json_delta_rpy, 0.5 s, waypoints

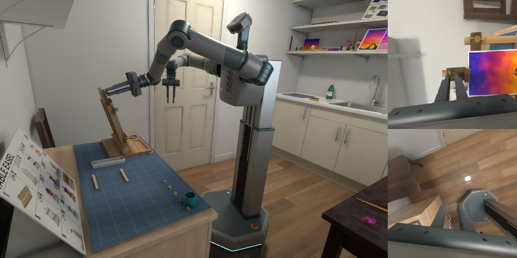R 394 -379 1016, 0 0 -100, -97 26 0, 30. L 802 -20 1140, 93 22 -28, -25 -17 -95, 14. Base. Camera 721 1193 1324, -30 -90 -31, -95 30 5

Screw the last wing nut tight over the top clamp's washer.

{"right": {"position": {"x": 0.1, "y": 0.2, "z": -0.1}, "rotation": {"roll": 0.0, "pitch": 0.1, "yaw": 0.0}}, "left": {"position": {"x": -0.4, "y": 0.2, "z": -0.1}, "rotation": {"roll": 3.2, "pitch": 0.6, "yaw": -0.8}, "grip": 0.00}, "base": {"forward": -0.2, "left": 0.0, "turn_left": 0.0}}
